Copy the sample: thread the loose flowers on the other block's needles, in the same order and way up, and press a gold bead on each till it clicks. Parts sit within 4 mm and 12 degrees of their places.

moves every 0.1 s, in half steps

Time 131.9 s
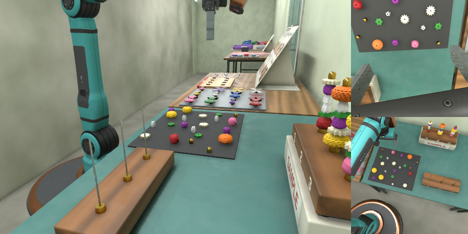C519 R527505443500600500515500599110

R498498502
R495490490494506496500
R490480475487514491500
R480464451479522486500
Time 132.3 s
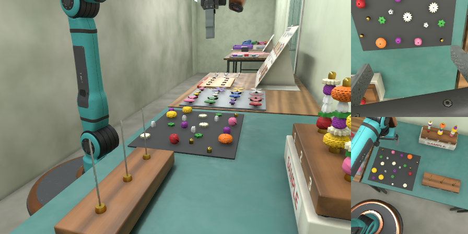C519 R527504441501600498518502598110

R471448430475526482500
R465438414473526482500
R463434409473528482500
R467438414471528482500
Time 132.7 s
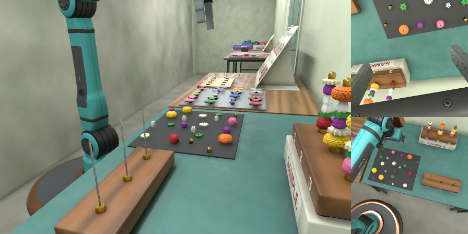C519 R522495427510598482534514593110

R472448428471528482500
R480462451477522486500
R488478475485514489500
hold
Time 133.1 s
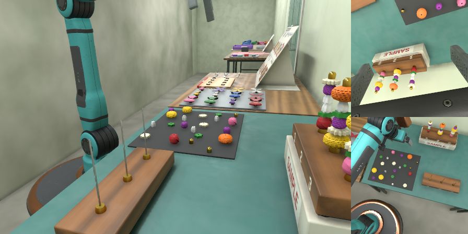C519 R519489419515594469546521586110

hold
R498496500498500500500
hold
R496504500500500502460
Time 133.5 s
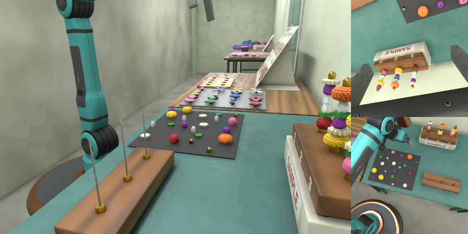C519 R519489419515594468546522586108

R488526499507498510460
R480554496515496517460
R471588490520496525464
R465614485524494526500
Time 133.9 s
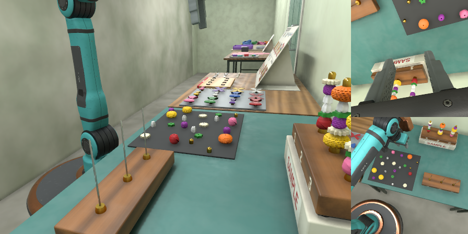C519 R516498418507597475543519588040

R459628483524494528500
R456634481524494528500
R454632481524496528500
R456632481524496528500
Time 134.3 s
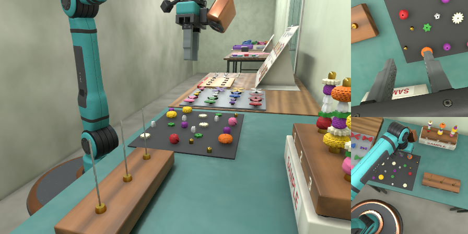C519 R510520414493599489538513592040

R456632481524496528500
R457632483522494526500
R457628483522494526500
R459618485522494528500
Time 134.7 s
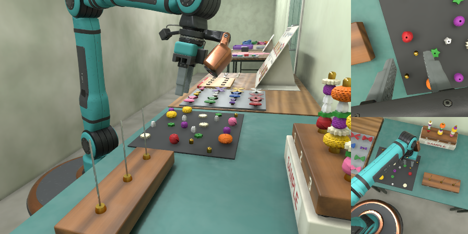C519 R503541411478598501533507594040

R465598489524494528500
R473572492522494526500
R482544495
R488520499509498509500
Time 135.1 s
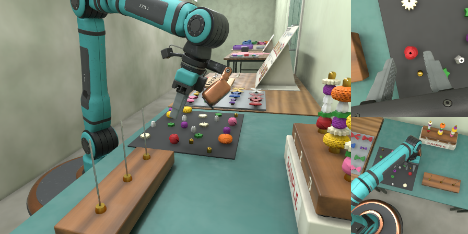C519 R499553409465593511530500595040

R494506500502500504500
hold
hold
hold
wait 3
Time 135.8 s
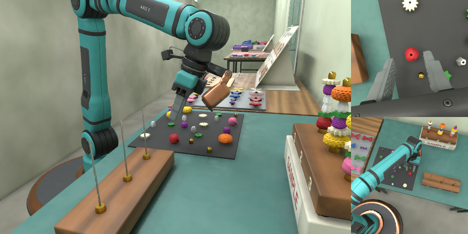C519 R499554409464593511530500595040

R498494504
hold
hold
hold
R496500502
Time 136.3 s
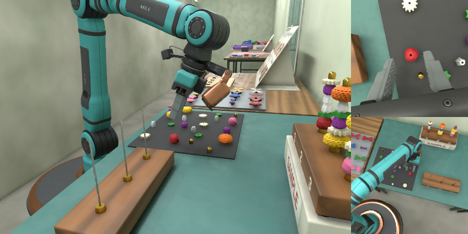C519 R499553409464593511530500595040

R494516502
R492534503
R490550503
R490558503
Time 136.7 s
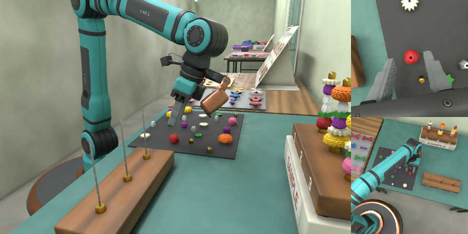C519 R498559410464593511530500595040

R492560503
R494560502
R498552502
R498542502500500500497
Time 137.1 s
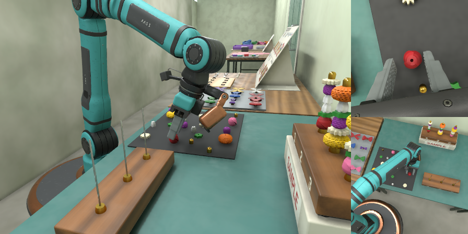C519 R497569410464593511530500595040

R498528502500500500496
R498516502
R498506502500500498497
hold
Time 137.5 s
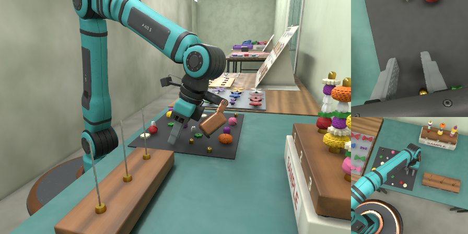C519 R497572410464593511530500595033

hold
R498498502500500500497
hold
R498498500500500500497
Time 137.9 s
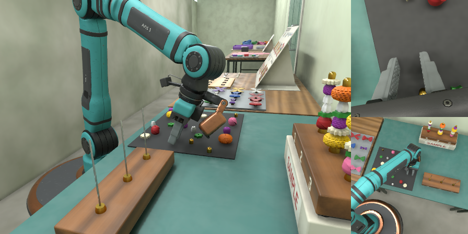C519 R497572410464593512530500595027

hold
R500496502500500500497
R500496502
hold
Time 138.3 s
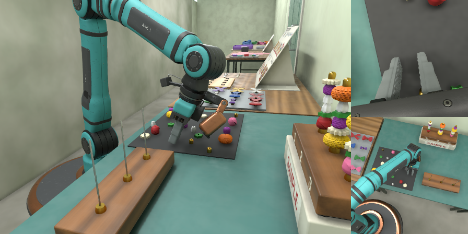C519 R497572410464593512530500595024

hold
R487486515500486500516
R476472528500470500500
R460456551498458500500
R449448566498454500500
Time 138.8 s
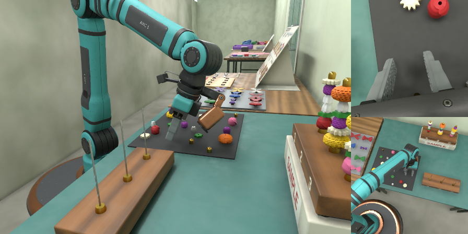C519 R494569413463593507519500598040

R441450575500454500500
R439462575500454500500
R449480564500454500500
R460496549500456500500
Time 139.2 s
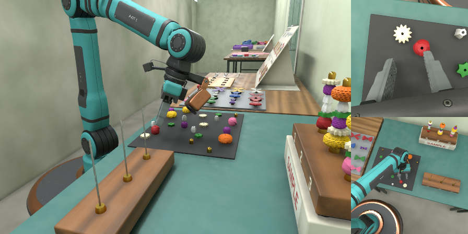C519 R485563424462593497493500600040

R476502532500468500500
R485504519
hold
R496500504
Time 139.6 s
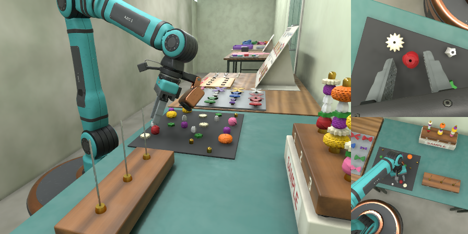C519 R482563428463593492479500598040

hold
hold
R500510500
R500522498
R500532498
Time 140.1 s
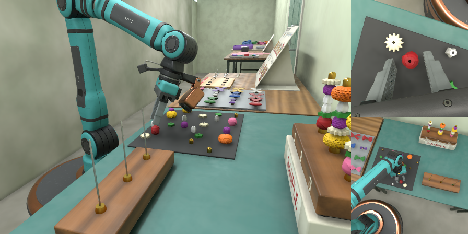C519 R482565428463593492479500598040

R498534500
R498530502
R498526502500498500497
R498518502500498500496
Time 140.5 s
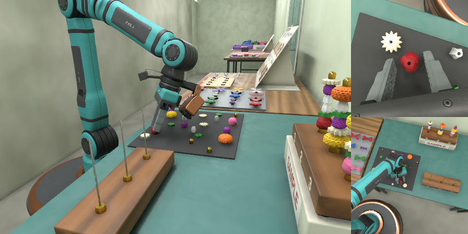C519 R482570428463593492479500598037

R498512502
R498504502500500500497
hold
hold
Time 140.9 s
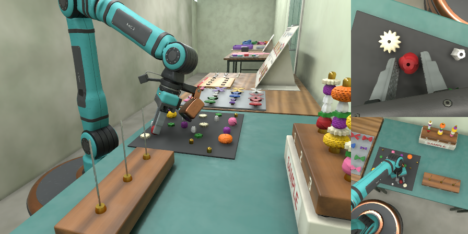C519 R482572428463592492479500598033

R500498500500500498497
hold
R498498500500500500497
R498498502500500500500
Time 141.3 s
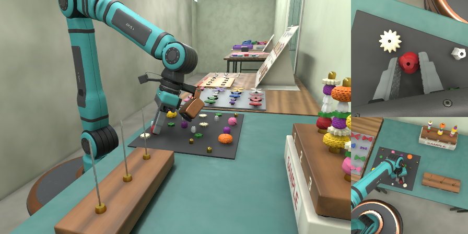C519 R482572428463593492479500598027

hold
hold
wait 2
R498474502500500500497
R498448498500502500500
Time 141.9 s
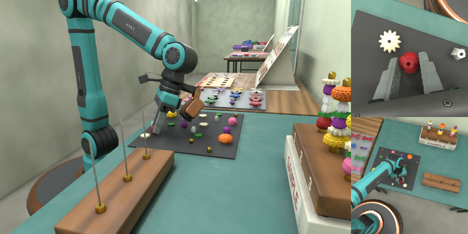C519 R482571428463593492479500598027

R499416488500510500500
R502396472500520500500
R504396446500528500500
R506402421500530500500
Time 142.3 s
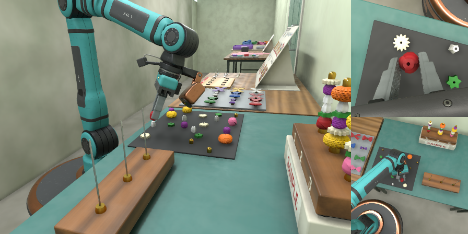C519 R483557424463593495487500599027

R507414405500532500500
R508418397500532500500
R508422393500532502500
R508422391500532502500
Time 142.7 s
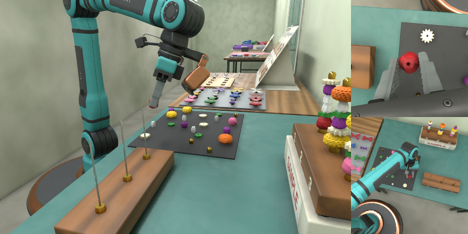C519 R484544409463593502504500600027

R508430387500530502500
R507436385498530500500
R509450385498532500500
R510464389498530500500
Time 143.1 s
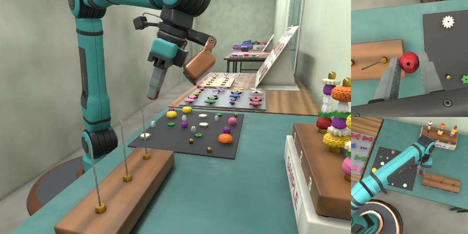C519 R486533390464593508521500598027

R507480405500522502500
R504492425
R503496454
R500498476
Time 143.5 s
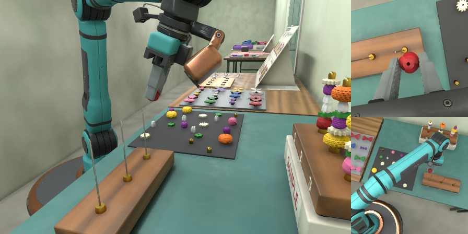C519 R487531377464593512530499595027

R499496490498500500500
hold
hold
hold
R486500499
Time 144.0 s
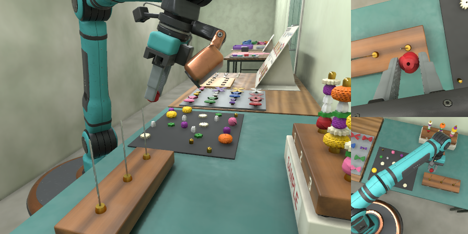C519 R488531375464593511531500595027

R474502498
R465504495
R468506496
R478508498
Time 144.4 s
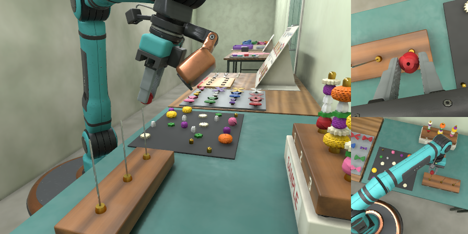C519 R483532374464593512531500595027

R486508499
R492510501
R496512500
R498522502
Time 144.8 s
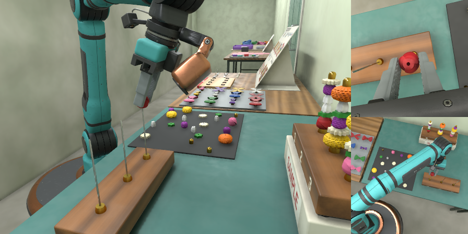C519 R482534374464593511530500595027

R498534502
R498552502
R498568502
R498580502
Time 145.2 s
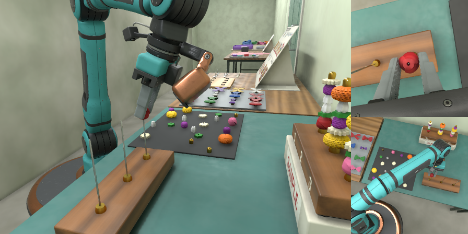C519 R482542374464593511530500595027

R498586502
R498582502
R498574502
R498558502
